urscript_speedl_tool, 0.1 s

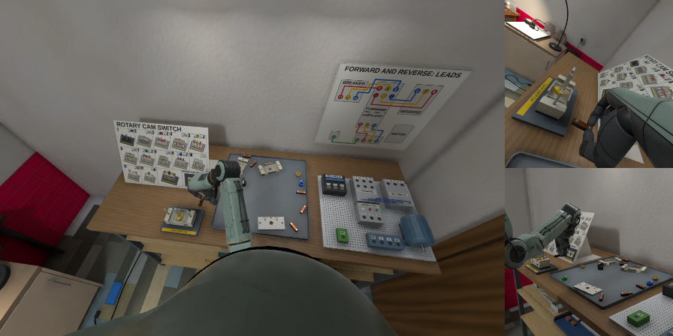R -209 781 441, -2 100 0, -94 -2 35, 0, tips 23 42 129, 25 69 130, 8 54 77, -13 50 70. Base. Camera 833, 0 79 61, 100 0 0

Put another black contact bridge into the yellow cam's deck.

speedl(in_tool([0.041, 0.066, 0.005, -0.02, 0.01, -0.46]), a=5)
rq_move(254)
set_thumb([0.000, 0.000, 0.000])
set_index([0.000, 0.000, 0.000])
set_middle([0.000, 0.000, 0.000])
set_ring([0.000, 0.000, 0.000])
set_base([0.000, 0.000, 0.00])
